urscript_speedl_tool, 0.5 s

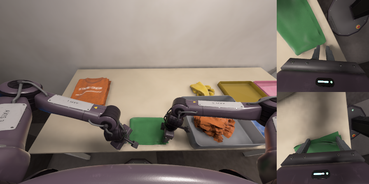R 176 667 205, -1 100 -1, -23 -1 -97, 89. L -70 622 156, 13 98 11, -55 17 -82, 20. Base. Head 0 50. Camera 683, 0 77 64, 100 0 0

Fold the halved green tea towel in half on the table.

speedl(in_tool([0.025, 0.013, -0.036, 0.01, -0.01, 0.03]), a=5) # right
rq_move(89) # right
speedl(in_tool([0.000, 0.000, 0.000, 0.00, 0.00, 0.00]), a=5) # left
rq_move(210) # left
set_base([0.000, 0.000, 0.000])
set_head([0.00, 0.00])
